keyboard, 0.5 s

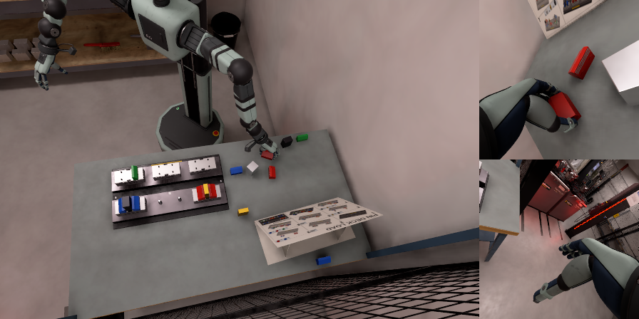R -665 950 759, 0 100 0, -57 0 -82, 81, tips 13 -10 103, 18 89 104, 3 90 105, -11 90 102. L 234 1229 591, -1 100 0, -96 -1 30, 51, tips 13 -10 105, 18 -73 106, 4 -74 105, -11 -70 102. Base. Camera 2129, 7 91 41, 100 -8 0

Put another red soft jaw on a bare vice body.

L> a12 r46 s3 e1 x16 thumb -1 0 -1 index 0 2 -1 middle 0 3 -1 ring 0 4 0
